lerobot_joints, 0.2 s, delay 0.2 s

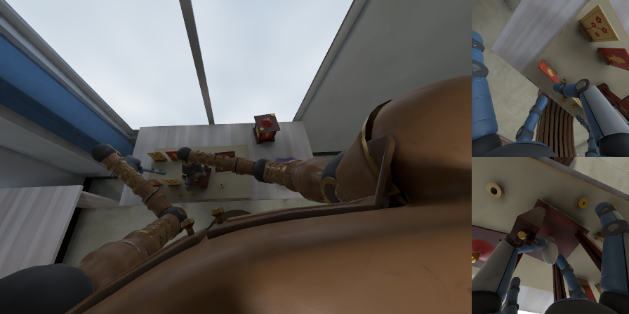R joints 8 24 -67 75 22 -84 9, 529 98 839, 0 0 -100, 69 73 0, 34, tips 0 -27 178, 119 0 175, 1 26 178, -120 0 174. L joints -33 16 61 99 -14 -106 131, 576 397 971, 0 0 -100, 95 -31 0, 24, tips 0 22 179, 145 0 158, 0 -21 179, -145 0 158. Torso joints 624. Camera 95 -20 1847, 41 -15 -90, -35 -94 0
{"right_j1.pos": 7.8, "right_j2.pos": 23.6, "right_j3.pos": -66.8, "right_j4.pos": 74.7, "right_j5.pos": 21.6, "right_j6.pos": -84.5, "right_j7.pos": 8.6, "right_grip.pos": 17, "right_thumb_x.pos": 0.0, "right_thumb_y.pos": -27.3, "right_thumb_z.pos": 178.4, "right_index_x.pos": 119.4, "right_index_y.pos": -0.3, "right_index_z.pos": 175.3, "right_middle_x.pos": 0.7, "right_middle_y.pos": 26.4, "right_middle_z.pos": 178.1, "right_ring_x.pos": -120.1, "right_ring_y.pos": -0.3, "right_ring_z.pos": 174.4, "left_j1.pos": -33.0, "left_j2.pos": 15.7, "left_j3.pos": 60.8, "left_j4.pos": 99.2, "left_j5.pos": -14.3, "left_j6.pos": -106.3, "left_j7.pos": 131.1, "left_grip.pos": 12, "left_thumb_x.pos": 0.0, "left_thumb_y.pos": 21.7, "left_thumb_z.pos": 178.6, "left_index_x.pos": 145.5, "left_index_y.pos": 0.0, "left_index_z.pos": 157.8, "left_middle_x.pos": 0.0, "left_middle_y.pos": -21.5, "left_middle_z.pos": 179.3, "left_ring_x.pos": -145.5, "left_ring_y.pos": 0.0, "left_ring_z.pos": 157.8, "t1.pos": 623.6}

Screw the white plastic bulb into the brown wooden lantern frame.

{"right_j1.pos": 10.0, "right_j2.pos": 26.2, "right_j3.pos": -72.5, "right_j4.pos": 74.8, "right_j5.pos": 25.0, "right_j6.pos": -83.6, "right_j7.pos": -15.7, "right_grip.pos": 20, "right_thumb_x.pos": 0.0, "right_thumb_y.pos": -29.8, "right_thumb_z.pos": 178.6, "right_index_x.pos": 135.5, "right_index_y.pos": -0.3, "right_index_z.pos": 166.3, "right_middle_x.pos": 0.7, "right_middle_y.pos": 29.4, "right_middle_z.pos": 178.2, "right_ring_x.pos": -135.8, "right_ring_y.pos": -0.3, "right_ring_z.pos": 165.4, "left_j1.pos": -33.0, "left_j2.pos": 15.7, "left_j3.pos": 60.8, "left_j4.pos": 99.3, "left_j5.pos": -14.2, "left_j6.pos": -106.3, "left_j7.pos": 131.1, "left_grip.pos": 12, "left_thumb_x.pos": 0.0, "left_thumb_y.pos": 21.5, "left_thumb_z.pos": 178.9, "left_index_x.pos": 145.6, "left_index_y.pos": 0.0, "left_index_z.pos": 157.6, "left_middle_x.pos": 0.0, "left_middle_y.pos": -21.3, "left_middle_z.pos": 179.3, "left_ring_x.pos": -145.6, "left_ring_y.pos": 0.0, "left_ring_z.pos": 157.6, "t1.pos": 623.6}
